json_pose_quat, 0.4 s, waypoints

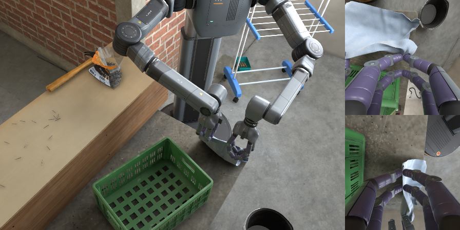R 547 -156 136, -1 0 -100, -71 71 1, 0, tips 22 -9 175, 22 10 174, -22 10 175, -22 -9 175. L 677 -52 136, 18 -19 -96, 71 71 -1, 0, tips 22 10 175, 22 -9 175, -22 -7 174, -22 7 174. Camera 1405 -593 1354, -62 19 -76, 22 97 7
{"right": {"position": [0.547, -0.156, 0.136], "rotation": [0.002, 0.382, -0.924, -0.003], "gripper": 0.000, "thumb": [0.022, -0.009, 0.175], "index": [0.022, 0.010, 0.174], "middle": [-0.022, 0.010, 0.175], "ring": [-0.022, -0.009, 0.175]}, "left": {"position": [0.677, -0.052, 0.136], "rotation": [0.123, 0.379, 0.915, -0.055], "gripper": 0.000, "thumb": [0.022, 0.010, 0.175], "index": [0.022, -0.009, 0.175], "middle": [-0.022, -0.007, 0.174], "ring": [-0.022, 0.007, 0.174]}}

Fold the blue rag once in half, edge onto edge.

{"right": {"position": [0.590, -0.199, 0.109], "rotation": [-0.002, 0.382, -0.924, -0.001], "thumb": [0.022, 0.001, 0.170], "index": [0.022, -0.006, 0.167], "middle": [-0.022, -0.005, 0.168], "ring": [-0.022, 0.006, 0.168]}, "left": {"position": [0.718, -0.094, 0.111], "rotation": [0.128, 0.379, 0.915, -0.054], "thumb": [0.022, -0.001, 0.170], "index": [0.022, 0.006, 0.167], "middle": [-0.022, 0.007, 0.168], "ring": [-0.022, -0.006, 0.168]}}
